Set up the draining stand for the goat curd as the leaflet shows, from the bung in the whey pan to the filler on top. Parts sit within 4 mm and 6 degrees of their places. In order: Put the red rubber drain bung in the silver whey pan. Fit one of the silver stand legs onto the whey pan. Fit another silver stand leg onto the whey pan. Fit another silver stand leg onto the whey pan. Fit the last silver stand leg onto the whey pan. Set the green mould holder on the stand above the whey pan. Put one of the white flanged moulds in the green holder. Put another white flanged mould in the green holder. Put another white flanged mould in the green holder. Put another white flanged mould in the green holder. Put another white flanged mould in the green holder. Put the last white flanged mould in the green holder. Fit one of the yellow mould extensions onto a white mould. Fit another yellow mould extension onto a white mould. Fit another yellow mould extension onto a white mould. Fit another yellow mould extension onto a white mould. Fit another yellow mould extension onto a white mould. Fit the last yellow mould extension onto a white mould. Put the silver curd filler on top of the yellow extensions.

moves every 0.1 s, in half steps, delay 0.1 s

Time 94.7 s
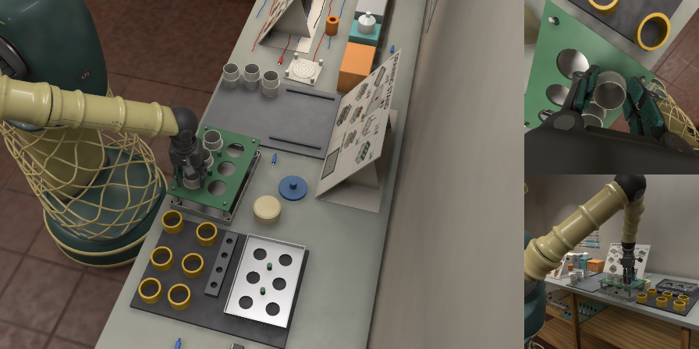C554 R446806470500600500400500507051e348685438

hold
hold
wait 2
R502474502
R506450506500498500500e486482508
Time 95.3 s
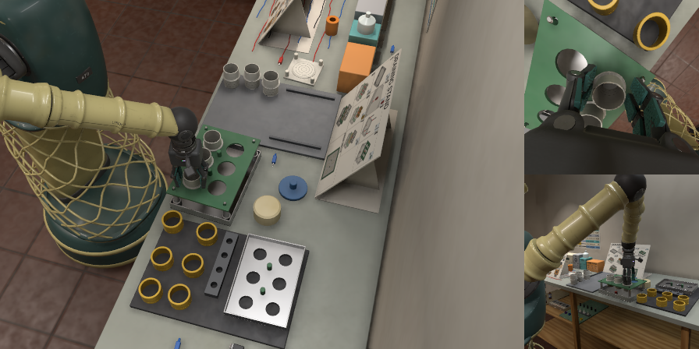C554 R445806470500600500400500507059e348685438

R516440528500492500500e498482514
R529450550498486500506e518486522
R543464571500478500500e541490531
R549476587500474500500e557496537
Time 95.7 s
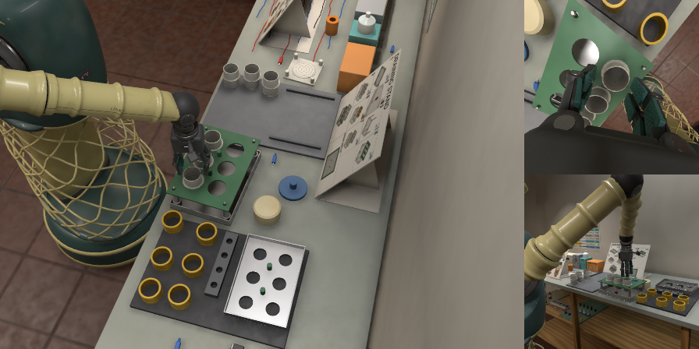C554 R449795476500600500400500502059e348681441

R552486595500472500500e567502541
R554494597500472500500e571508543
R556500597500472500500e573512543
R556502595500472500500e573514545
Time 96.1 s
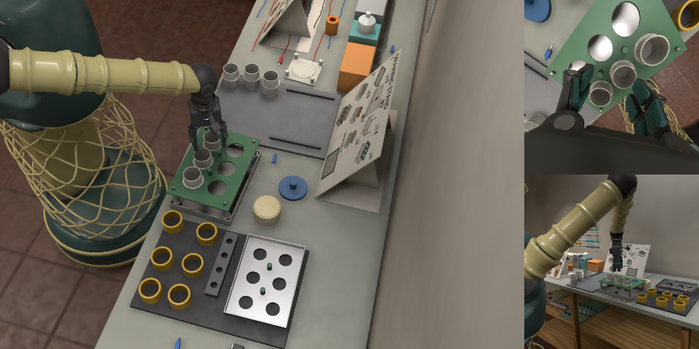C554 R460791495500600500402500481065e362681450

R556502595502472500500e571516545
R558502593502472498500e569520547
R558504593500472498500e569522551
R556508595500472498500e569526553
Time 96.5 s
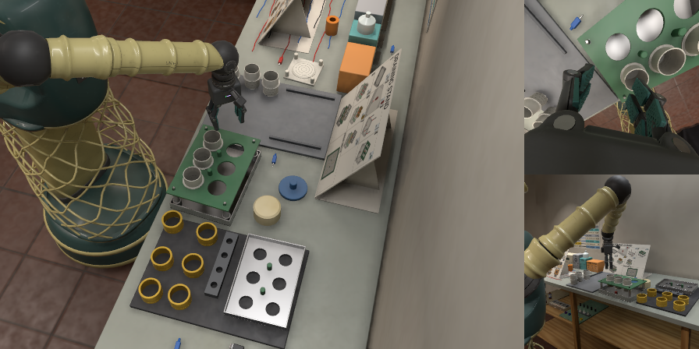C554 R472792516500600500408500461065e377685461

R554508597500472498500e567528555
R552510595502472500500e565530559
R554512593502472500500e563532561
R556514593500472498500e563536563
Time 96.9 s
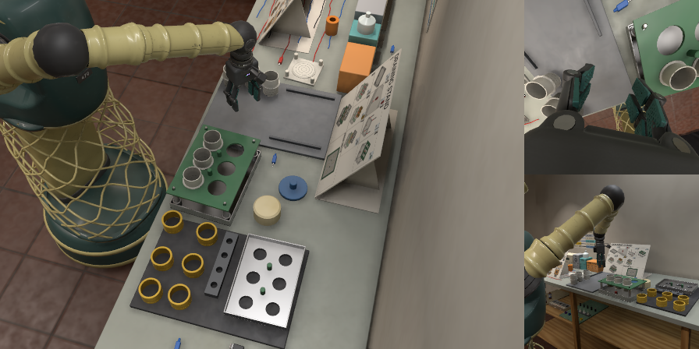C554 R483794537499600500418499442065e392691473

R556516593500474498500e561540565
R556518593500474498500e559544567
R553522591500472498500e555546569
R553524589502472498500e551546571
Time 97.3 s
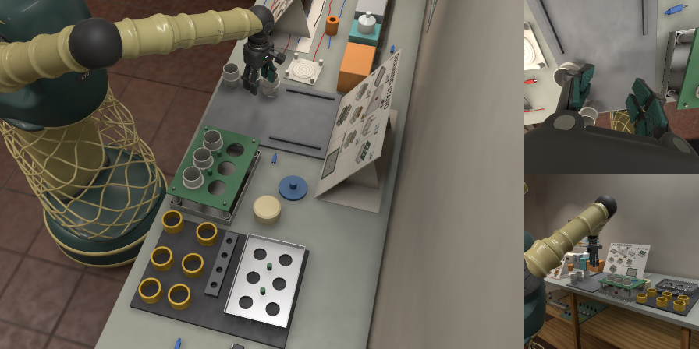C554 R495797557499600500432499427065e406700488

R547528581500476498500e545548567
R537530569500480498500
R523536544500488498500
R508536518
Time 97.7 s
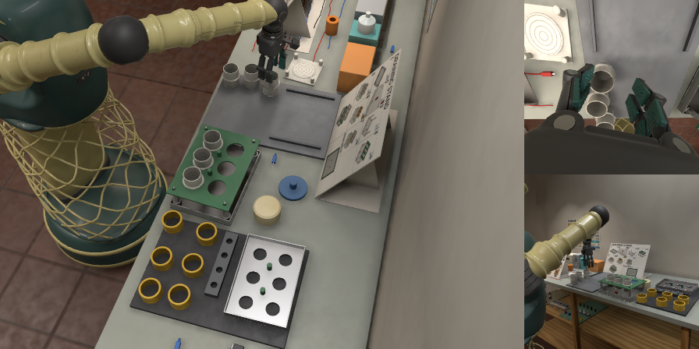C554 R505803575499600500446499416065e416710503

R502522504
R500506498
hold
hold
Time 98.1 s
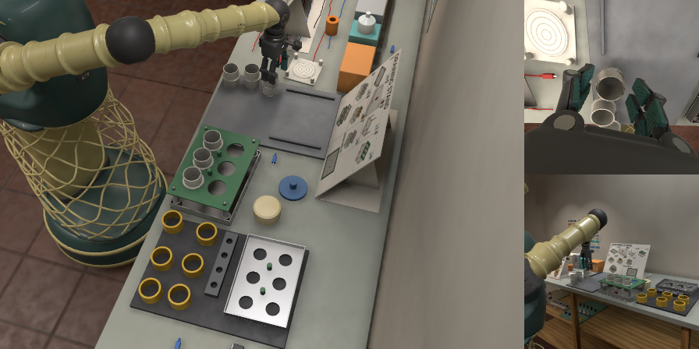C554 R506808578500600500448500415065e417713506

hold
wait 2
R498500498
hold
hold
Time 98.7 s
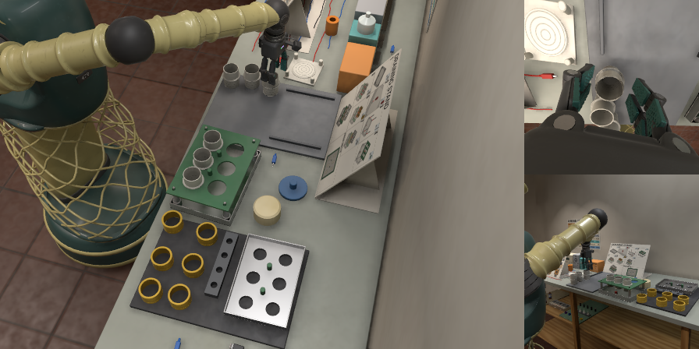C554 R506808577500600500448500415065e417712505

hold
R500510502500498500500
R500520502
R500524502e506516496
R498522500
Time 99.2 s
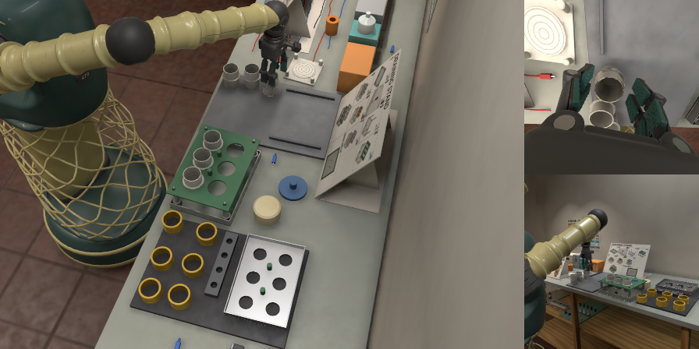C554 R506810577500600500449500414065e418713505

R498518500
R500510500
R500504502
hold
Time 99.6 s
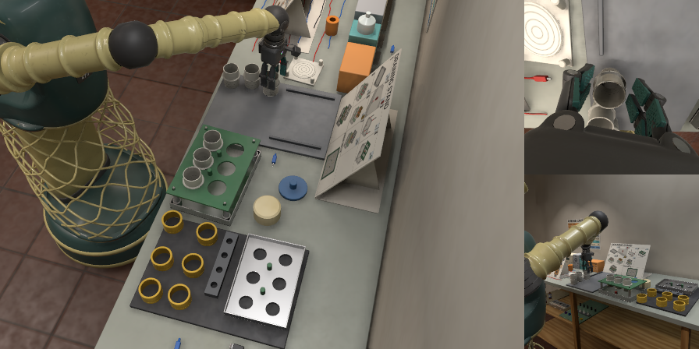C554 R506814577500600500449500414065e419716505

R498500500500500500460
R500498498500500500460
R500500498500500500460
R500500500500500500490
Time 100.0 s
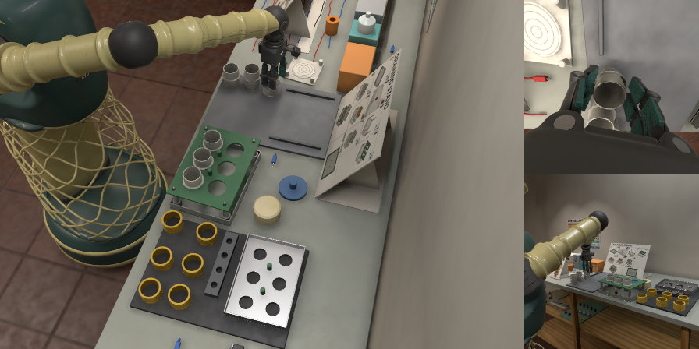C554 R506814577500600500449500414051e419716505

R500500500500500500490
R500500500500500500490
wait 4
R496476490
R490452474
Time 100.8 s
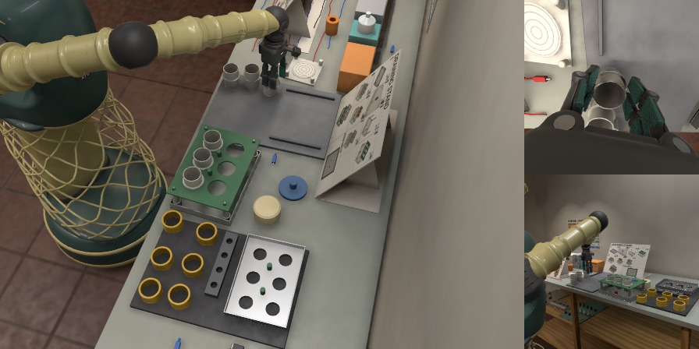C554 R506814577500600500449500414050e419716505

R477440442e469462446
R467446417e459462423
R466454401e453462415
R464460399e451466419
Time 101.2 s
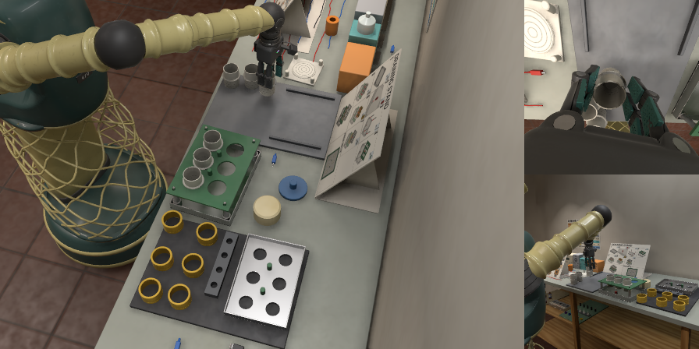C554 R502803566501600500448500414050e412707494

R462464401e449470421
R460470399e447474423
R460472395e443478423
R460472393e439482423
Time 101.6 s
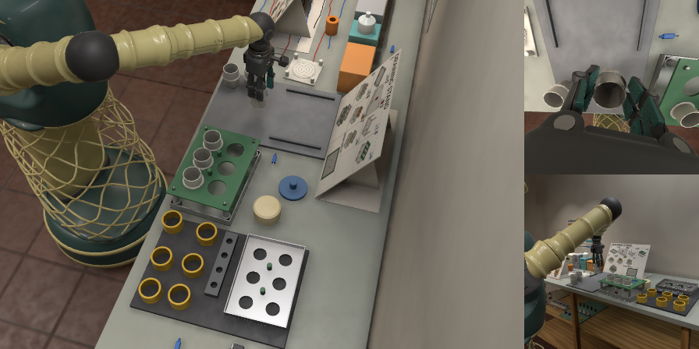C554 R494795544501600500449500414050e401700477

R460474393e439484427
R460478393e439488431
R462482393e437492433
R462486397e439496437
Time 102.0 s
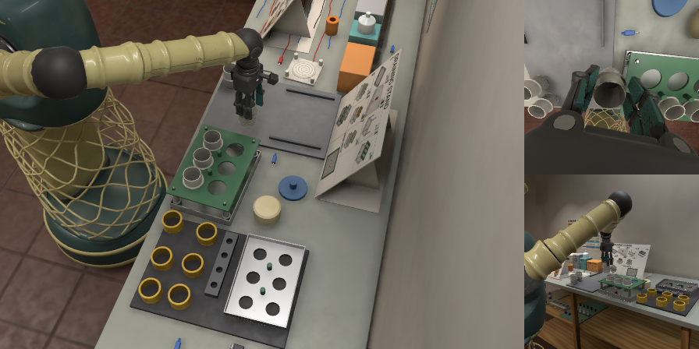C554 R486790521501600500449501414050e387697460

R465498411e447500445
R471510428e461506457
R483526460e482512474
R494536486
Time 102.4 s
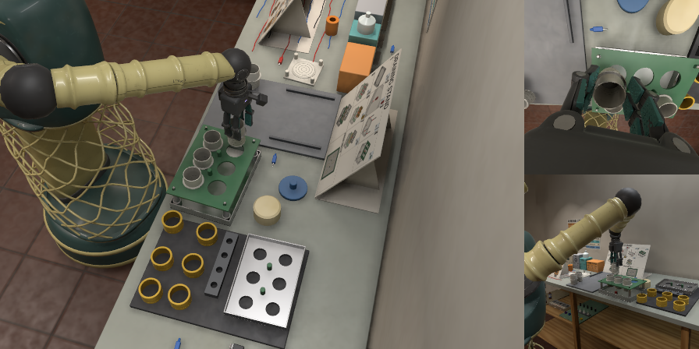C554 R478789501501600500449501414050e376697448

R500526498
R500508500
hold
hold
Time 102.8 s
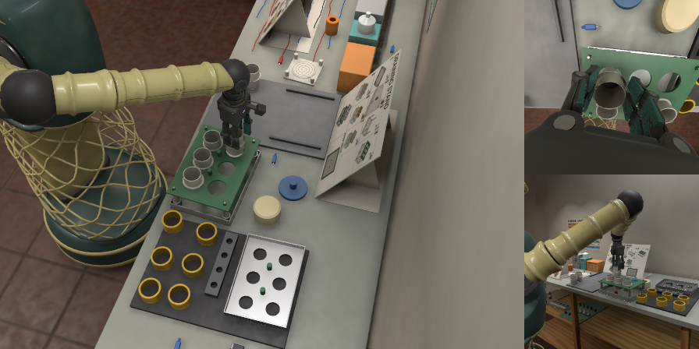C554 R478794499500600500449500414050e376699447

hold
hold
R500500504
hold
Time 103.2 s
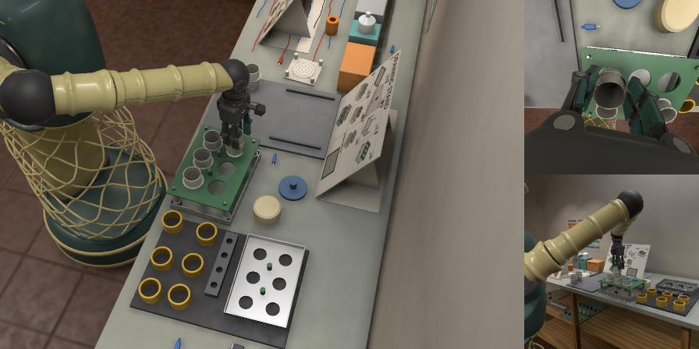C554 R477794499500600500449500414050e376699447

hold
hold
R502500500
R502502500
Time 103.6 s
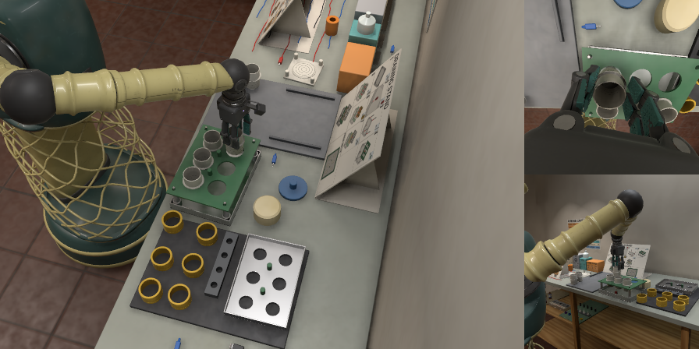C554 R477794500500600500449500414050e376699447

R502508502
R500514500
R500524500
R500530500
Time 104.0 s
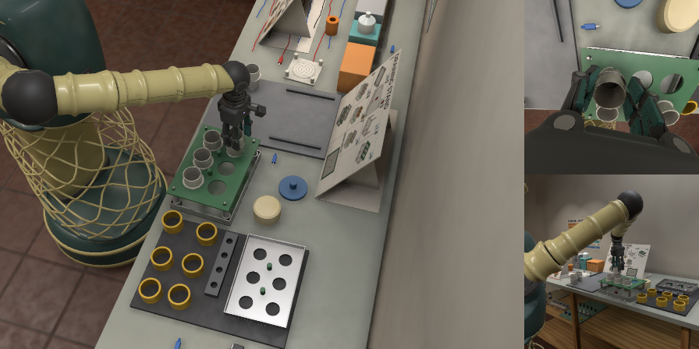C554 R478797500500600500449500414050e377699447

R500532500e510518494
R500530500
R500528500
R500520502
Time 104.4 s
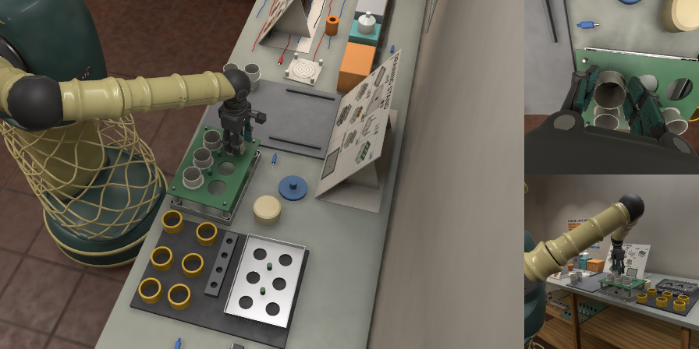C554 R478804499500600500448500414050e379703446

R500510502
hold
hold
hold
R500500502500500500514
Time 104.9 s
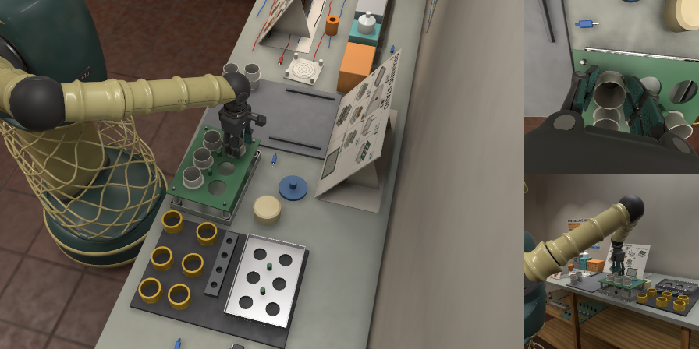C554 R478806499500600500448500414050e380703446

R500500502500500500509
hold
hold
hold
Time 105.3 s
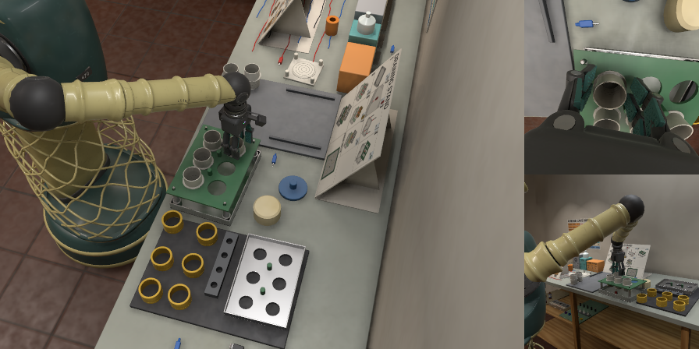C554 R478806500500600500449500414059e380703446

hold
R498474500
R498450506e486482502
R503446532500498500500e498480514
R507460560500496500506e516482530
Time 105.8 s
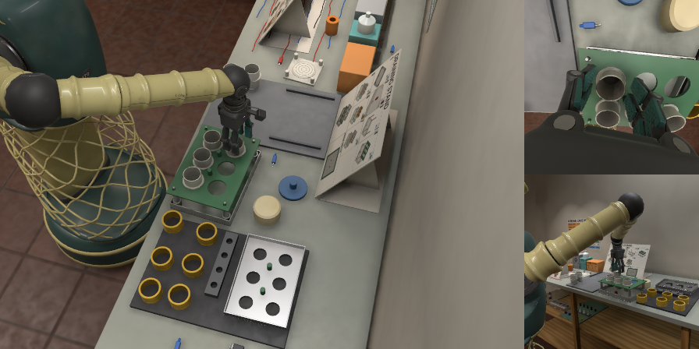C554 R478799501500600500449500414060e378701447

R515474586500494500500e533482545
R518484602500494500500e543488553
R518492606500494500500e547492559
R518496606500492500500e547496561
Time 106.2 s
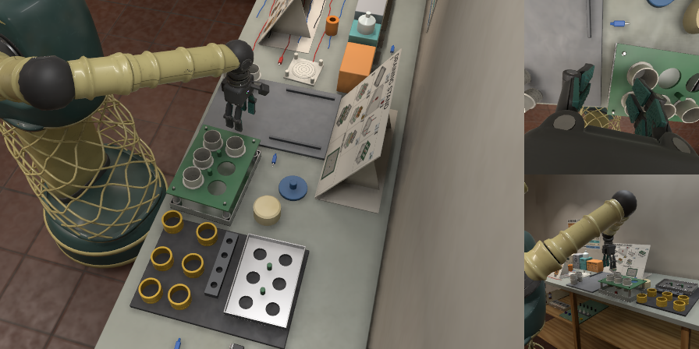C554 R480794520500600500452500412066e384698455

R516502608500492500500e549500561
R516506610502492500500e549504563
R516508610502494500500e547506567
R518508608500494500500e547508569
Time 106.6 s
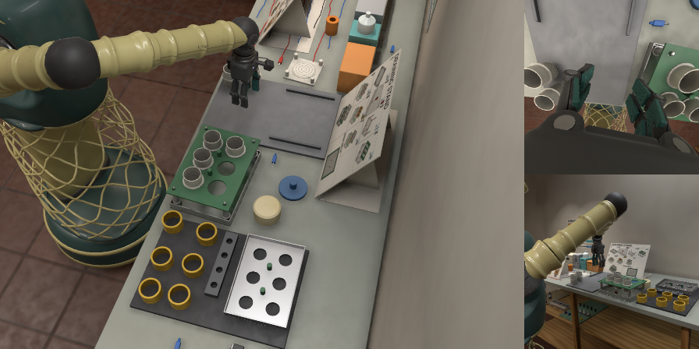C554 R484795543500600500457500410066e394697469

R518510608500492498500e547510571
R520514606500492498500e545514573
R516520608502494500500e543520575
R516522606502494500500e541520575
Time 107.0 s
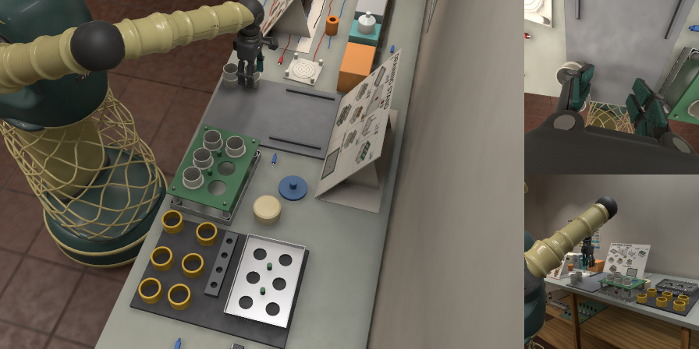C554 R488797566500600499462499407066e405700486

R514528596500494498500e537524569
R511532578500494498500
R507536548
R504536520
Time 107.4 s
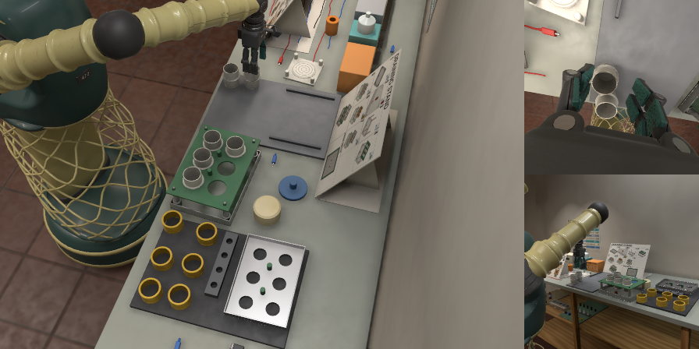C554 R490804585500600499466499406066e413705501

R500524504
hold
hold
hold
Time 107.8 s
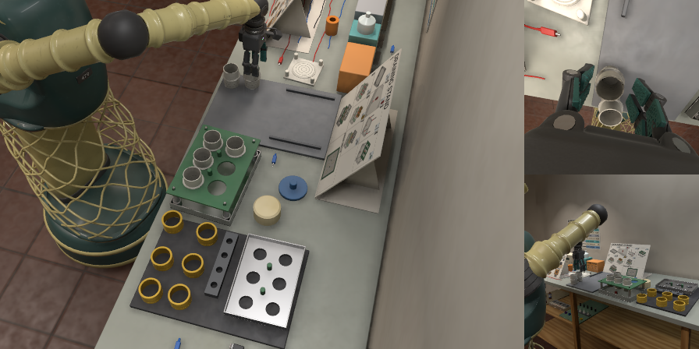C554 R490808587500600500466500406066e414707504

hold
R500500498
R498500498
hold
hold
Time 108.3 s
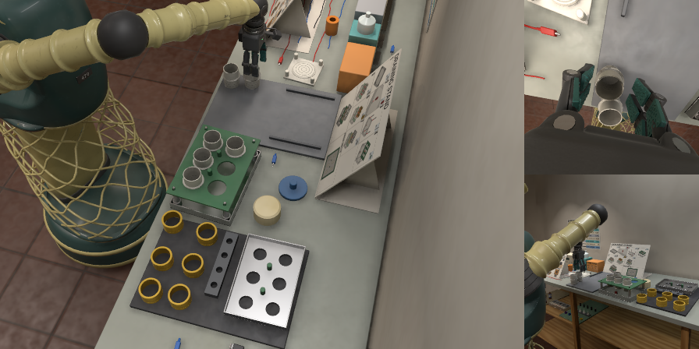C554 R490808586500600500466500406066e414707504

hold
R500510500
R500520500
R500526500e508518498
R502524500
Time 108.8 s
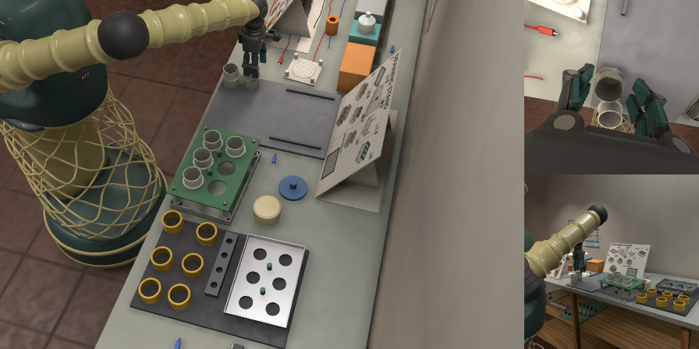C554 R490810586500600500466500406066e415708504

R500516500
R500510502
hold
hold
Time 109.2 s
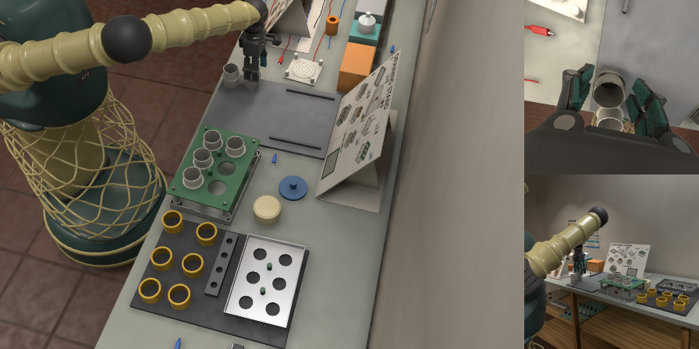C554 R490814586500600500466500406066e416710504

R500500500500500500460
R498500500500500500460
R498500502500500500460
R500500502500500500490
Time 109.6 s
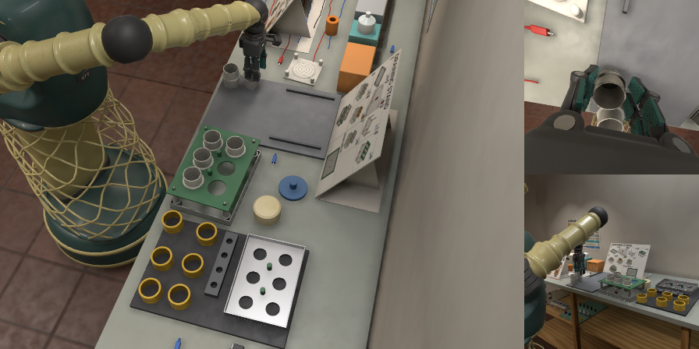C554 R490814587500600500466500406051e416710504

R500500500500500500490
R500500500500500500490
hold
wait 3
R500470496
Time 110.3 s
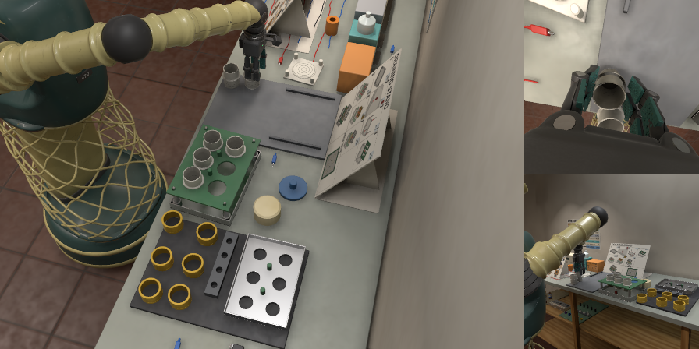C554 R490814587500600500466500406051e416710504

R498438488e484472484
R493416468e471460466
R491412446e463456453
R487418428e457458441
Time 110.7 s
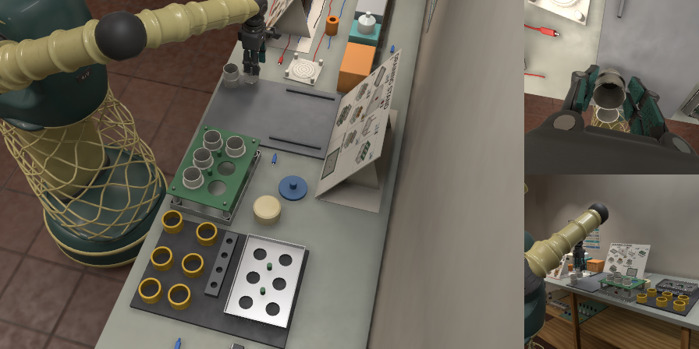C554 R490803584501600500466500406051e412705501

R483426418e455462435
R481438408e451468429
R478446402e449474427
R480456398e449480427
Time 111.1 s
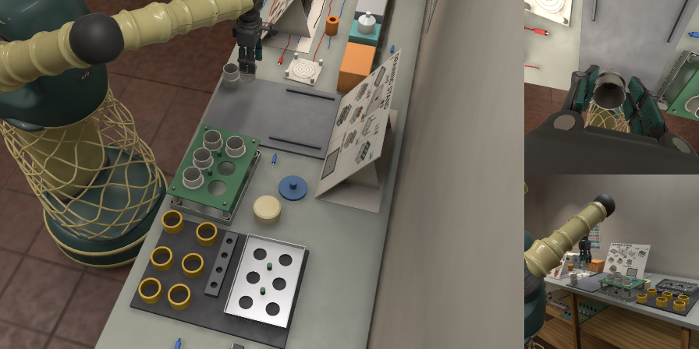C554 R487787566501600500466500406051e403696486

R482460394e449484429
R484466392e447488429
R482472390e449494431
R484478388e449498433
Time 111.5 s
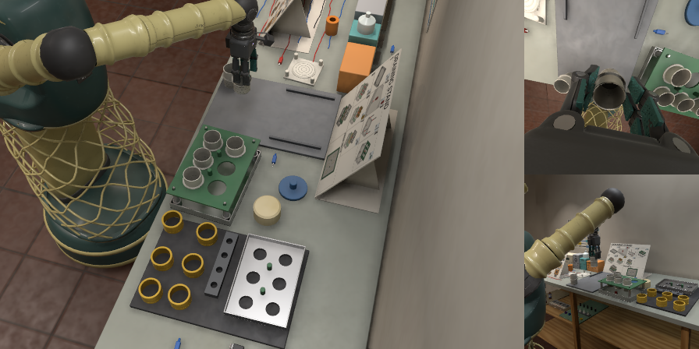C554 R483778544501600500466500406051e391692470

R482484388e449502435
R478492388e447504437
R476496388e445508439
R478504390e449512441
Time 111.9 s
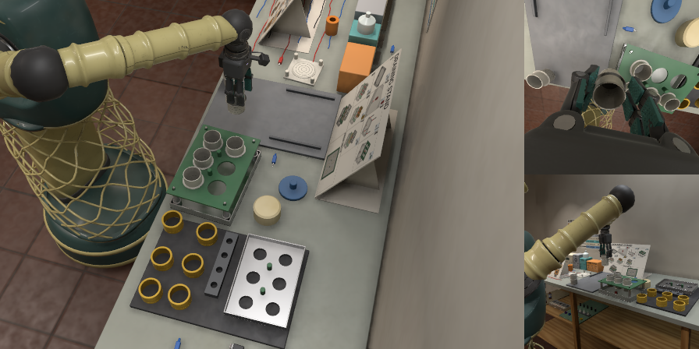C554 R479775520500600500466500406051e380693455

R480512394e453516445
R480524398e457520449
R480538402e459526451
R483554418e471530458
